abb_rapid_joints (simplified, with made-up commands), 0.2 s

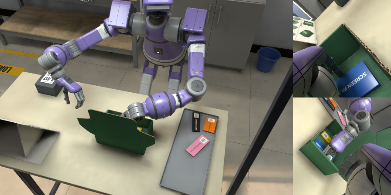R joints 77 53 -22 93 93 -89 -70, 542 -280 990, 35 -1 -94, 2 100 0, 43, tips 15 18 124, 21 75 125, 4 76 125, -12 76 122. L joints 97 17 -82 75 89 -52 -44, 539 -85 819, 12 -3 -99, 3 100 -3, 38, tips 15 -9 124, 15 -80 126, 6 -45 63, -10 -43 56. Torso joints 390. Base. Camera 1225 287 1916, -64 -20 -74, -28 96 -2
T_ROB_R: MoveAbsJ [77.3,53.4,-21.7,93.2,92.7,-89.2,-69.9], v10, fine, tool0;
T_ROB_R: g_MoveTo 42.6;
T_ROB_R: Set_thumb [14.9,17.8,124.3];
T_ROB_R: Set_index [21.0,75.3,125.1];
T_ROB_R: Set_middle [3.8,75.5,125.2];
T_ROB_R: Set_ring [-12.1,76.0,121.7];
T_ROB_L: MoveAbsJ [97.2,16.6,-81.6,75.5,89.2,-51.9,-43.8], v10, fine, tool0;
T_ROB_L: g_MoveTo 38.5;
T_ROB_L: Set_thumb [14.7,-8.7,124.3];
T_ROB_L: Set_index [15.5,-79.5,125.6];
T_ROB_L: Set_middle [6.4,-44.8,62.7];
T_ROB_L: Set_ring [-9.9,-42.9,55.5];
Set_torso [390.0];
Set_base [0.0,0.0,0.0];

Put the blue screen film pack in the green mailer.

T_ROB_R: g_MoveTo 42.7;
T_ROB_R: Set_thumb [15.3,18.4,124.0];
T_ROB_R: Set_index [21.0,75.4,125.1];
T_ROB_R: Set_middle [3.8,75.7,126.0];
T_ROB_R: Set_ring [-12.1,75.8,121.6];
T_ROB_L: g_MoveTo 40.8;
T_ROB_L: Set_thumb [14.7,-6.7,124.3];
T_ROB_L: Set_index [15.4,-81.5,125.6];
T_ROB_L: Set_middle [6.5,-44.8,62.7];
T_ROB_L: Set_ring [-9.9,-42.3,56.0];
Set_base [-0.2,-0.1,0.0];
